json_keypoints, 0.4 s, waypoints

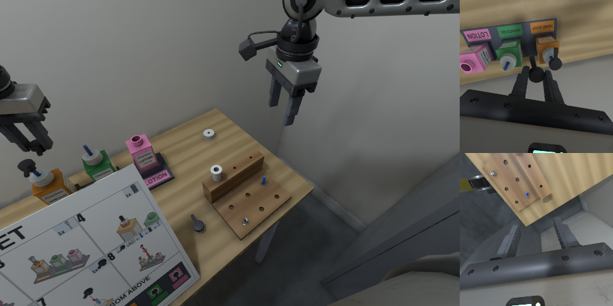R 439 -242 253, 0 1 -100, 100 1 0, 60. L 511 264 232, 6 10 -99, 4 99 10, 26. Base. Head -17 49. Camera 115 -24 537, 63 -20 -75, -30 -96 0
{"right": {"points": [439.5, -242.4, 373.3, 399.2, -242.2, 253.4, 479.3, -241.2, 253.3]}, "left": {"points": [504.3, 252.2, 351.3, 511.8, 287.3, 234.5, 510.1, 241.2, 229.7]}, "base": [0.0, 0.0, 0.000], "head": [-0.301, 0.850]}

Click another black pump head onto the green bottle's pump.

{"right": {"points": [440.0, -240.8, 373.4, 399.6, -240.8, 253.6, 479.6, -239.7, 253.3]}, "left": {"points": [504.2, 253.9, 351.4, 511.7, 283.9, 234.1, 510.4, 247.7, 230.4]}, "base": [0.0, 0.0, -0.111]}
